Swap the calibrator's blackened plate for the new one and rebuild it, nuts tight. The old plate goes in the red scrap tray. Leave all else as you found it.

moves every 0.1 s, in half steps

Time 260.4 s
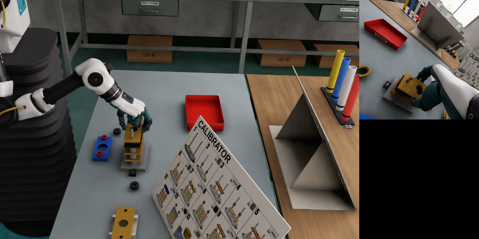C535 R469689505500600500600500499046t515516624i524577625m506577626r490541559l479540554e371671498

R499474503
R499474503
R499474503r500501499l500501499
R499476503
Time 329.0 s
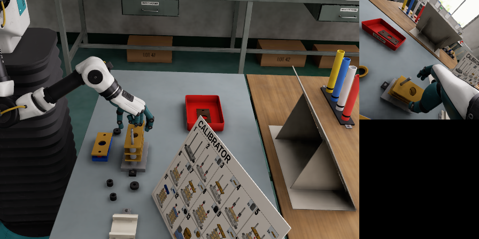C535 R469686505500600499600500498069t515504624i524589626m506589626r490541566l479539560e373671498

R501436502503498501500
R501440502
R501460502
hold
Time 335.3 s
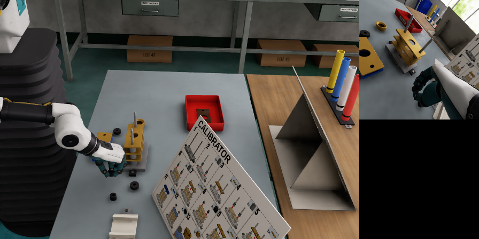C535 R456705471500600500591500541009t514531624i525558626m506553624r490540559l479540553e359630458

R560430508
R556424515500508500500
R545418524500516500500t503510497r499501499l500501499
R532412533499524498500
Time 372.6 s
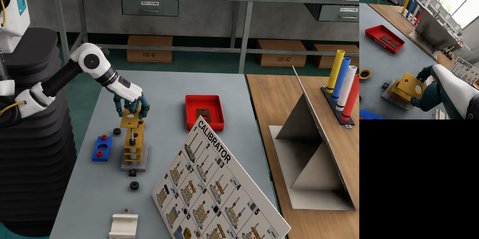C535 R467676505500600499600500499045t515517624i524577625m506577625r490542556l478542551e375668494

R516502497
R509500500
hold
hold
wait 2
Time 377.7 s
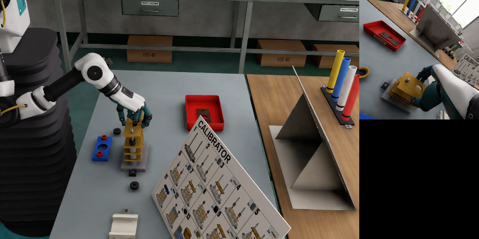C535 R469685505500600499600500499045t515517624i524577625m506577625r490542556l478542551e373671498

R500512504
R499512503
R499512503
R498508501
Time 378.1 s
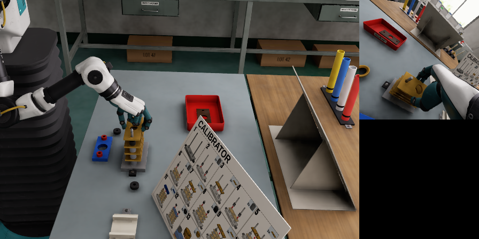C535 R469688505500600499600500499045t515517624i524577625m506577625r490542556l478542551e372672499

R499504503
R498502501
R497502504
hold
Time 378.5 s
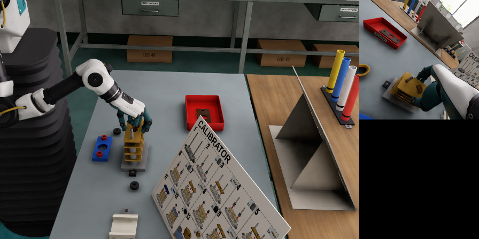C535 R469690505500600499600500499045t515517624i524577625m506577625r490542556l478542551e371672500

R499498503
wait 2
Rt503533491i498483497m500484496r500501499
Rt501511498i499494499m500494499r500501500
Rt500499500i500501500m500501500r500499500
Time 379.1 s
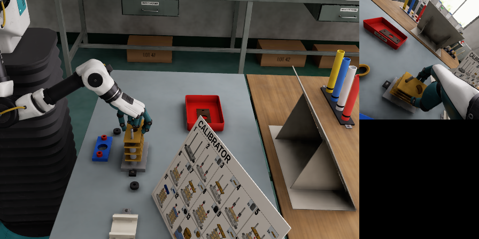C535 R469690505500600499600500499047t515516624i523578625m506578626r490543556l478542551e371672500

Rt500497500i500503500m500503500r500499500
Rt500496500i500505500m500505500
Rt500486499i500514500m500514499r500500503l501498502
Rt500489500i500511500m500510500r500499504l500499503
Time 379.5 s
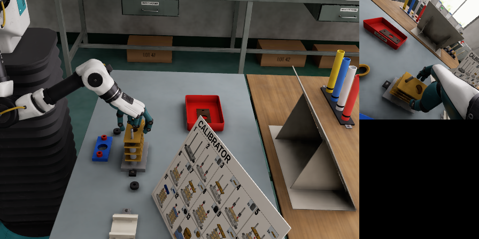C535 R469690505500600499600500499066t515506624i524588626m506588625r490541558l479541552e371672500

Rt500494500i500504500m500504500r500499508l501498505
Rl500499503
R499498503t500502500
Rr500500502l500500502
hold
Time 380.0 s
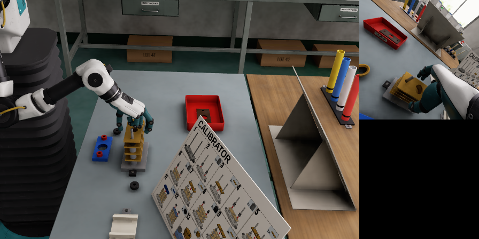C535 R469690505500600499600500499069t515504624i524589625m506589626r490540565l478540557e371672500

Rr500500501
Rl500500502
R499492503
R499482503
R499466503
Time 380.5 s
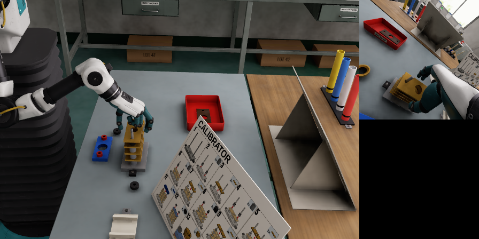C535 R469688505500600499600500499069t515504624i524589625m506589626r490540566l478540559e371672499

R501450502
R500440500502500499500
R499436503503500501500
R496450502
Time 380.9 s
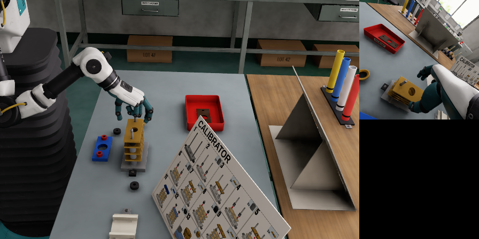C535 R468678505500600500600500499069t515504624i524589625m506589626r490540566l478540559e375669495

R499470503
hold
hold
hold
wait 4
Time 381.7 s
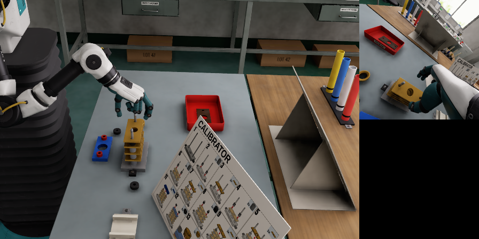C535 R468676505500600500600500499069t515504624i524589625m506589626r490540566l478540559e376668494

R480490519t500512500i500489500m500488500
R459486534502500499500
R439490548t500512500i500489500m500488500
R432502551t500509500
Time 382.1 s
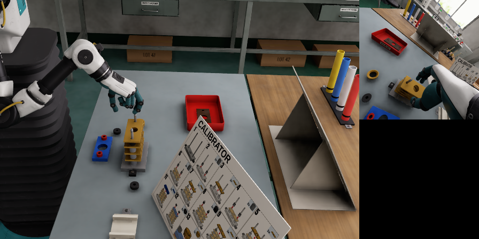C535 R460674511500600501600500499044t515517624i524577626m506576626r490540566l478540559e372670496

R436520547t500502500i500495500m500495500
R443538539t500502500i500496500
R452550530t501502499m500497499
R460556527t501514498i499493499m500493498r500500498l501500498
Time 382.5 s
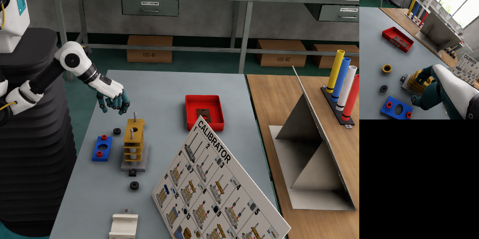C535 R450682518500600501600500499036t515521624i523572626m506571625r490540566l478540559e361677509

R463560525t500504499i500497499m500498499r500499500l501499500
R465560524t500498501i500501500m500502501r500500501
R465560524
R469556522l500500501
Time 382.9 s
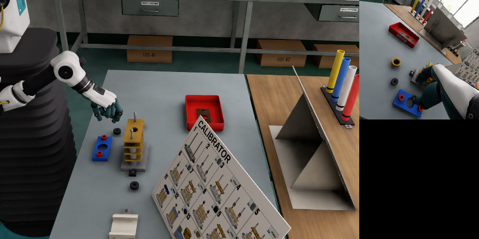C535 R443694523500600501600500499034t515522624i523572625m506572625r490540566l479539559e348680520

R475548517t500499500
R484536512
R490528507
R496528504
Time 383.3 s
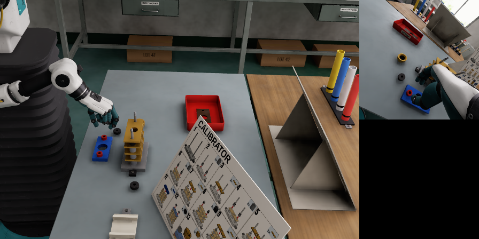C535 R440702525500600501600500499035t515522624i523572625m506572626r490540566l479539560e341679527

R499526503
R499526503
R498522501
R500518500
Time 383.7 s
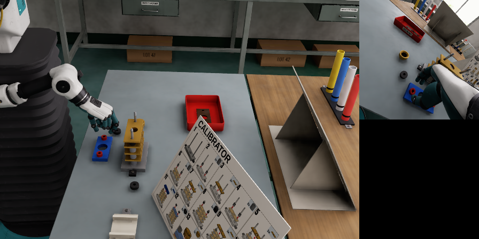C535 R439706525500600501600500499035t515522624i523572625m506572626r490540566l479539560e339679527

hold
R501502502
hold
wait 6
R501506502
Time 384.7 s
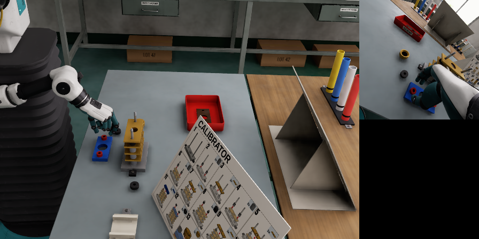C535 R439708524500600501600500499035t515522624i523572625m506572626r490540566l479539560e338679527

R501514502
R500522500
R498522501
R498520501
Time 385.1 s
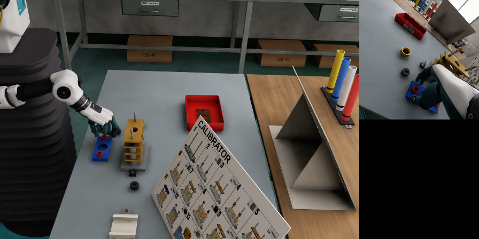C535 R439712524500600501600500499035t515522624i523572625m506572626r490540566l479539560e337678527

R498516501
hold
R501502502
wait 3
Rm501501500
R503500501
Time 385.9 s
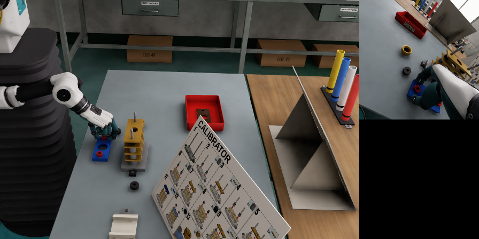C535 R439714524500600501600500499035t515522624i523572625m506572625r490540566l479539560e336678527

hold
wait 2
Rt500505500i500495500m500495500
hold
hold
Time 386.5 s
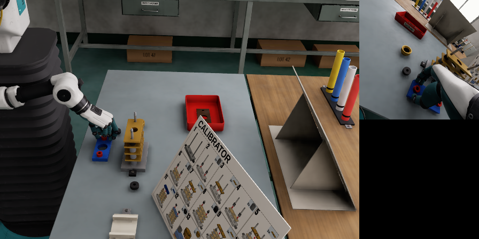C535 R439714524500600501600500499028t515525624i523569625m507568625r490540566l479539560e337678526

Rt500504500i500495500m500495500
Rt500504500i500495500m500495500
Rt500504500i500495500m500495500
Rt500504500i500494500m500495500
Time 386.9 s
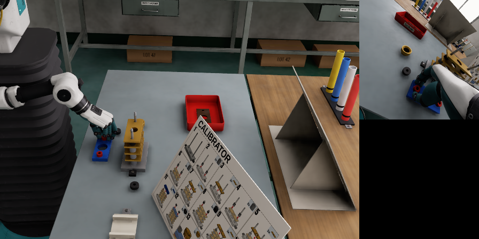C535 R439714524500600501600500499020t515529624i523565626m507563625r490540566l479539560e337678526

Rt500504500i500494500m500495500
Rt500504500i500494500m500495500
R501498502t499499500i500494500m499500500
R501490502t500503499i500498499m499498499
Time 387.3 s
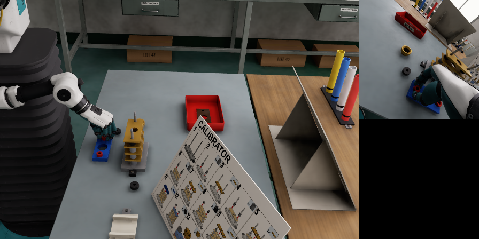C535 R439714524500600501600500499014t515530625i524558626m507560626r490540566l479539560e337678526

R498476501t500508497i499497498m499496498r500500499l500500499
R499456503t501514496i499497498m500495498r500500497l500500497
R500444504t501510498l501500497
R504438503r500500497
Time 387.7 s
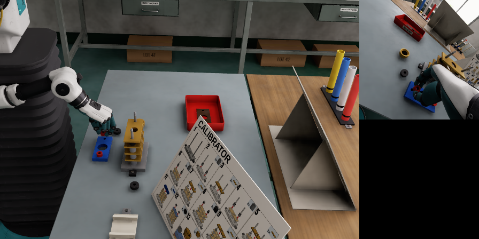C535 R439709524500600501600500499012t515532624i524558625m506560625r490540564l479539558e338679526

R508436498t501508498r500500497l501500497
R520432495r500500497
R530428492
R538424490t501509498r500500497l500500498
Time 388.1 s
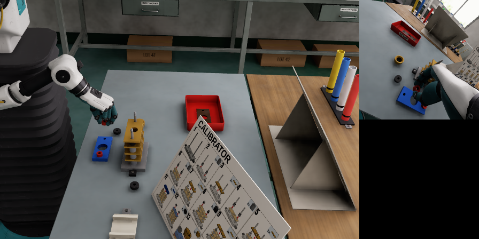C535 R441696523500600501600500499012t515532624i524558625m506560625r490540561l480539555e346679522

R542422490
R542424490
R542426490r500501498l500501499
R547436490
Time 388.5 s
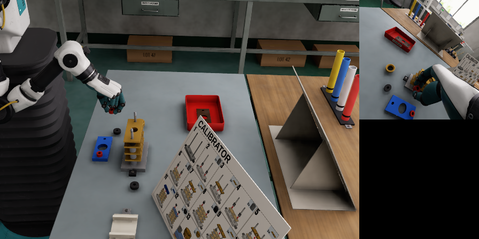C535 R450680520500600501600500499012t515532625i524558625m506560625r491540558l479539553e362679515

R555452489t501509497m500495498l500501499
R563472487r499501499l500501499
R564486486t501510497i499495499
R556498488m499494498r499501499l500501499
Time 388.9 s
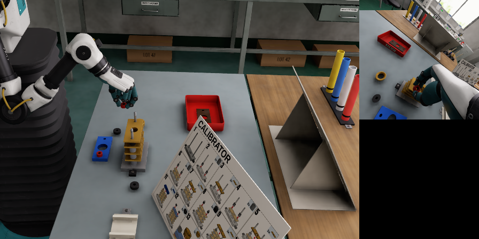C535 R461674517500600501600500499012t515532624i524558625m507560625r490541557l479541552e376675511

R544504490r500501499l500501499
R530508492t501511497i499495498
R521508497m500494497r500501499
R511504499
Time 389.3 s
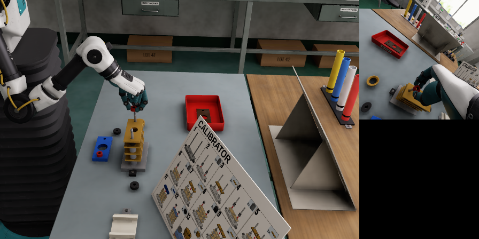C535 R468675515500600501600500499011t515532624i524558626m506559626r490542556l478542551e380674510

hold
hold
hold
Rt502512497
Ri499495498
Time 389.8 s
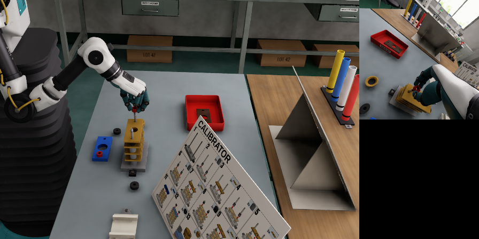C535 R469676515500600501600500499011t515532624i524558625m506559625r490543556l478542551e380674511

R496496502
hold
hold
hold
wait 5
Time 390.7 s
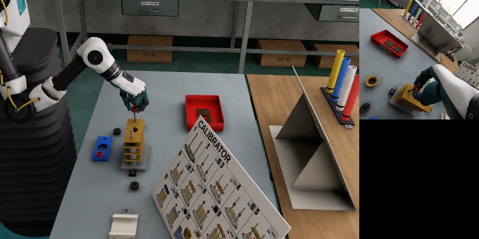C535 R469676515500600501600500499011t516532624i524558625m506559625r490543556l478542551e380674510

R500498504497500499500
R498498505496500500500t500512496
R499498507496500500500
R498498505496500500500
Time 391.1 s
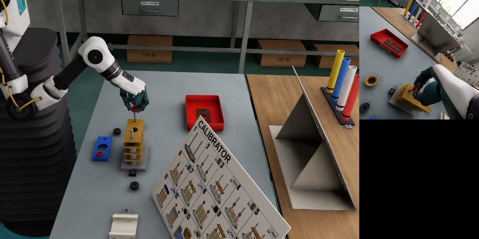C535 R469676515500600498600500499011t515532624i524558625m506559625r490543556l478542551e380674513

R498502505
R499504503497500499500
R499504503
R499502503
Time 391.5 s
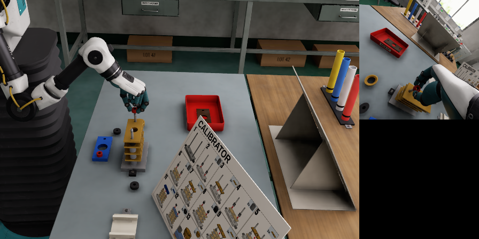C535 R469677516501600497600499499011t515532624i524558625m506559625r490543556l478542551e380675515

R499504503
R498504501
hold
hold
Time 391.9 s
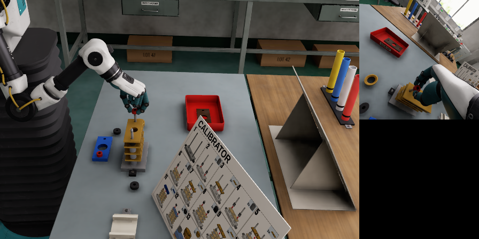C535 R469678515501600497600499499011t515533624i524558625m506560625r490543556l478542551e379675515

R499498503
hold
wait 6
R499500503
R499504503
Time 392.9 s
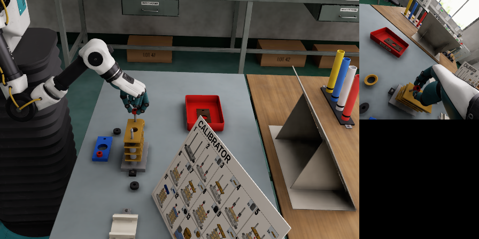C535 R469678515501600497600499499011t515533624i524558625m506560625r490543556l478542551e379675515

R497508504
R497508504
R498510505
R498512505t502511497i499494498m500493497
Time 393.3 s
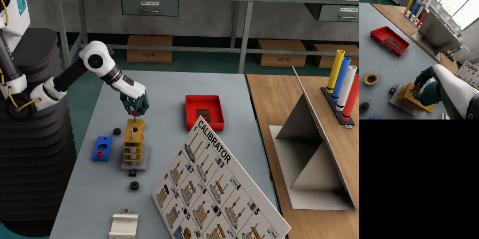C535 R469681516501600497600499499011t515533624i524558625m506560625r490543556l478542551e378676516

R497514504
R497516504
R499516503
R499516503
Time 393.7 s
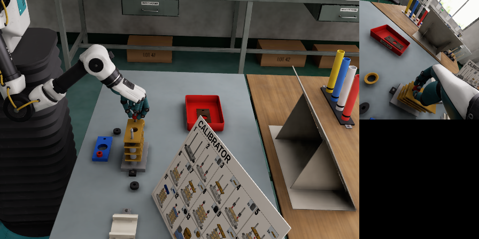C535 R469684515501600497600499499011t515533624i524558625m506560625r490543556l478542551e376676516

R499512503
R497506504
R497504504
R497504504
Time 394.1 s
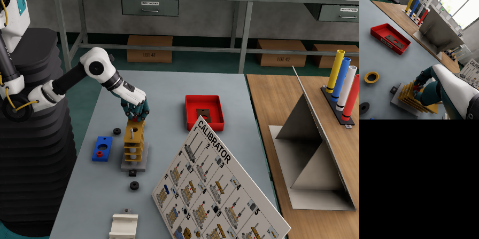C535 R469686515501600497600499499011t515533624i524558625m506560625r490543556l478542551e375677516

R499504503
hold
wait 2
Rt501505498i499497499m500496498
Rt500499500i500499500m500499500
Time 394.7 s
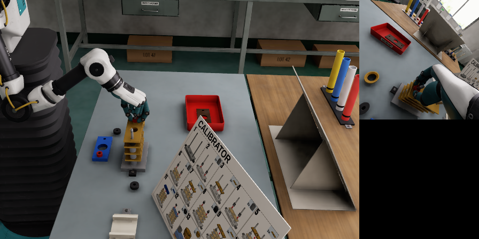C535 R469687515501600497600499499011t515533624i524558625m506560625r490543556l478542551e375677516

Rt500498500i500502500m500502500
Rt500496500i500504500m500504500
Rt500490500i501513500m500511500r500499502l500499501
Ri500512500m500512500r500498506l501497503
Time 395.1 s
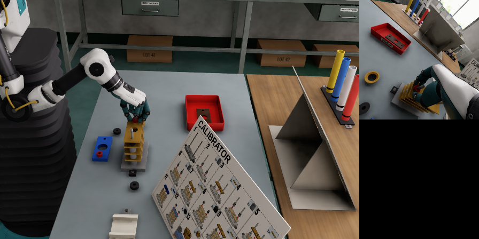C535 R469687516500600497600500499018t515529624i524561625m506563625r490543556l478542551e375677516

Rt500494500m500508500r500499505l501498505
Rm500502500r500499503
Rr500500502l500500502
Rr500500502l500500503
Rr500500502
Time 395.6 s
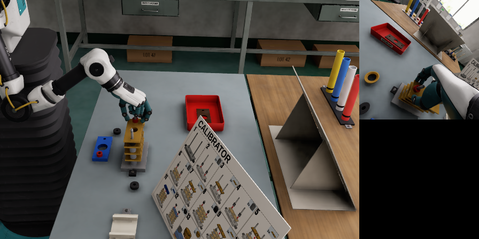C535 R469687516500600497600499499036t515521624i524572625m506572626r490541562l479539556e375677516

Rr500500502l500500503
Rr500500502
Rr500500502
Rr500500502
R499496503
R499486503
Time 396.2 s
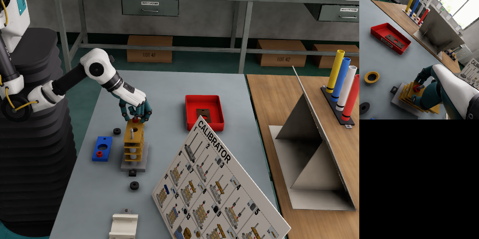C535 R469687516500600497600500499036t515521624i524572625m506572626r490541566l478539559e375677516

R498472501503500501500
R499456503
R496444502504500500500
R487444500
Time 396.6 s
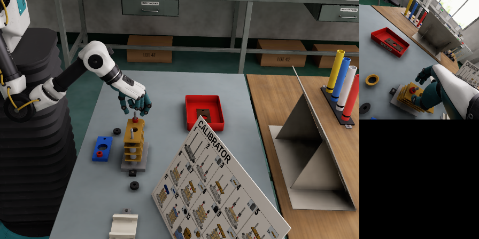C535 R469680516500600499600500499036t515521624i524572625m506572626r490541566l478539559e378675514

R471452494503500501500
R445476487
R426498481
R424524477
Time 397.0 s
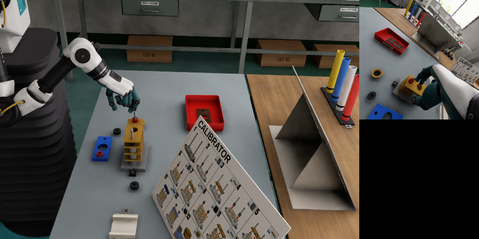C535 R457675512500600500600500499036t515521624i524572625m506572626r490541566l478539559e371673501

R434542479
R446556482
R457560485
R464562486
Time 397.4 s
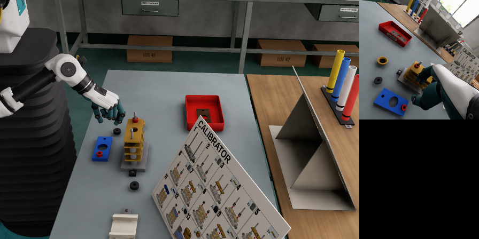C535 R447686508500600500600500499036t515521624i524572625m506572626r490541566l478539559e353665485

R468562485
R469560482
R471554481
R474548479
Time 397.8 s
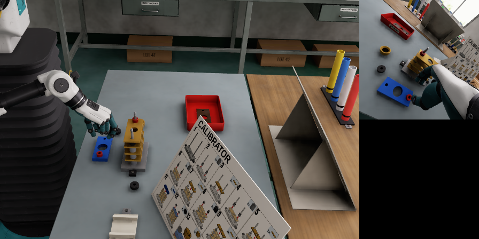C535 R442697505500600500600500499036t515521624i524572625m506572626r490541566l478539559e342659480

R479546479
R487540487
R495532494
R500526500
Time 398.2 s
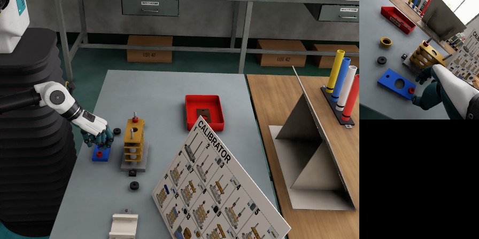C535 R438706501500600500600500499036t515521624i524572625m506572626r490541566l478539559e337657479

R501520502
R501512502
R501504502
hold
